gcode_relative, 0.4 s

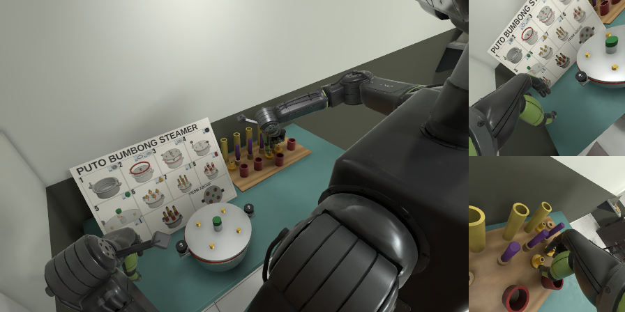R 531 -254 878, 0 0 -100, 41 -91 0, 17, tips 15 25 125, 16 69 126, 7 44 74, -10 40 66, -21 39 59. L 369 368 972, 0 0 -100, -93 36 0, 41, tips 15 -19 124, 23 -75 125, 6 -75 125, -10 -40 66, -22 -39 60. Base. Camera 11 356 1470, 61 -49 -62, -66 -75 -6

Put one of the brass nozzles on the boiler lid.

T1 G91 G1 X0.3 Y0.4 Z-14.1 A0.0 B0.0 C0.0 S16.5
T2 G91 G1 X0.0 Y0.0 Z0.0 A0.0 B0.0 C0.0 S40.8
